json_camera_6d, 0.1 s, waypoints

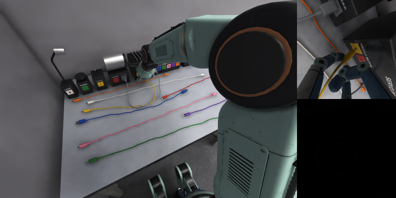R -37 -130 676, -22 16 96, 59 -77 26, 23, tips 0 -13 147, -18 -10 95, -21 12 146. Base. Camera 466, 0 -67 -75
{"arm": {"position": [-0.037, -0.130, 0.676], "rotation": [-0.777, -0.624, -0.077, 0.589, -0.765, 0.260], "gripper": 0.023, "thumb": [0.000, -0.013, 0.147], "index": [-0.018, -0.010, 0.095], "middle": [-0.021, 0.012, 0.146]}, "base": [0.000, 0.000, 0.000]}

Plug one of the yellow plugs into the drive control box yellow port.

{"arm": {"position": [-0.040, -0.130, 0.675], "rotation": [-0.778, -0.624, -0.079, 0.588, -0.766, 0.260], "gripper": 0.022, "thumb": [0.000, -0.012, 0.147], "index": [-0.018, -0.010, 0.096], "middle": [-0.021, 0.012, 0.146]}, "base": [0.000, 0.000, 0.000]}
